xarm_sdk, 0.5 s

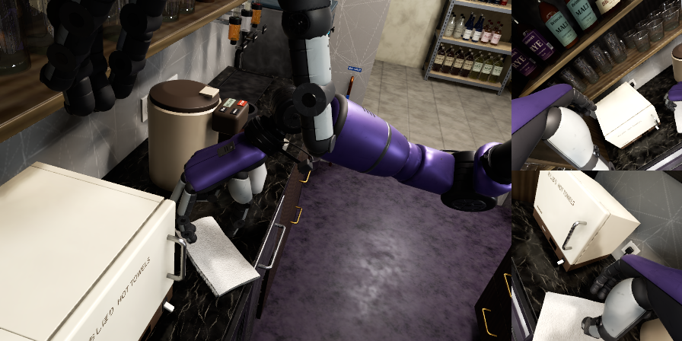R 675 -418 1009, 0 0 -100, 89 46 0, 64, tips 26 37 218, 41 127 220, 11 127 219, -17 71 116, -37 69 105. L 561 -38 1508, 0 0 -100, -100 0 0, 168, tips 26 18 216, 37 -182 218, 7 -183 219, -22 -184 213, -49 -181 180. Camera 442 299 1671, 17 -82 -54, -95 -28 12
right.set_servo_cartesian([675.0, -418.3, 1009.0, 179.9, 0.0, 117.2])
right.set_gripper_position(325)
right.move_thumb(26.2, 36.7, 217.7)
right.move_index(41.5, 127.1, 219.7)
right.move_middle(11.1, 127.1, 219.0)
right.move_ring(-17.4, 70.7, 115.6)
right.move_little(-37.3, 68.7, 104.7)
left.set_servo_cartesian([560.9, -38.0, 1507.6, 180.0, 0.0, -90.0])
left.set_gripper_position(850)
left.move_thumb(26.2, 18.5, 216.2)
left.move_index(36.9, -182.3, 218.3)
left.move_middle(7.0, -182.9, 219.3)
left.move_ring(-21.9, -184.0, 212.7)
left.move_little(-49.1, -180.8, 180.0)

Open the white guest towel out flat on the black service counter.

right.set_servo_cartesian([670.9, -423.5, 991.6, 180.2, 0.0, 128.7])
right.set_gripper_position(327)
right.move_thumb(26.5, 36.1, 217.3)
right.move_index(41.8, 127.7, 219.6)
right.move_middle(11.0, 128.0, 219.3)
right.move_ring(-17.6, 71.1, 115.0)
right.move_little(-37.1, 68.7, 103.8)
left.set_servo_cartesian([560.6, -37.9, 1507.5, 180.0, 0.0, -90.0])
